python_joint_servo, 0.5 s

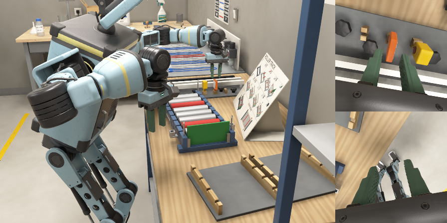R joints 135 72 -95 126 -74 99 80, 368 -330 221, 0 0 -100, -42 -91 0, 41. L joints 105 74 -81 88 88 -93 -56, 474 521 117, -1 0 -100, -93 -36 0, 28. Torso joints 448. Base. Camera 615 -1236 682, -21 89 -41, 98 22 -2
right.servo_j([2.349, 1.263, -1.660, 2.204, -1.300, 1.735, 1.390])
right.gripper.move(0.041)
left.servo_j([1.825, 1.293, -1.408, 1.534, 1.535, -1.617, -0.970])
left.gripper.move(0.028)
torso.move(0.448)
base.move(0.000, 0.000, 0.000)

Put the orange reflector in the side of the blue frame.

right.servo_j([2.350, 1.263, -1.660, 2.205, -1.300, 1.736, 1.390])
left.servo_j([1.770, 1.290, -1.421, 1.535, 1.521, -1.550, -0.957])
